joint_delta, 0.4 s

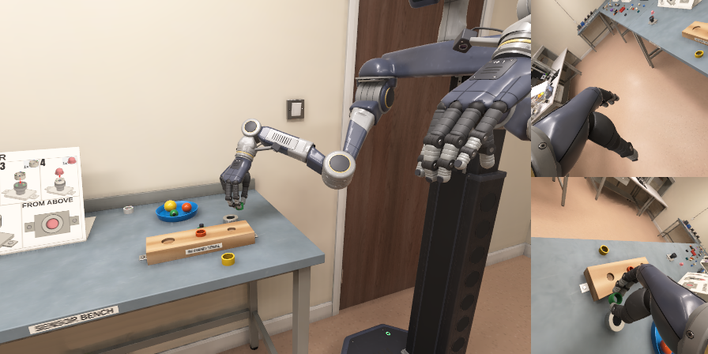R joints -23 50 63 85 -9 -100 -75, 551 -232 94, 0 -1 -100, 78 63 -1, 18, tips 15 29 124, 24 61 125, 7 62 125, -10 43 56, -22 42 51. L joints 69 72 -34 116 71 -115 23, 395 337 334, 0 0 -100, -100 0 0, 96, tips 15 12 123, 21 -106 124, 4 -106 125, -13 -107 122, -28 -104 102. Torso joints 630. Base. Camera 780 612 439, -34 -90 -29, -93 36 -2

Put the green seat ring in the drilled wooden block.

R488534475408489541504485t501509498i499495499m500495499r500499500l501500500 L500499500500500500500500 B500500500
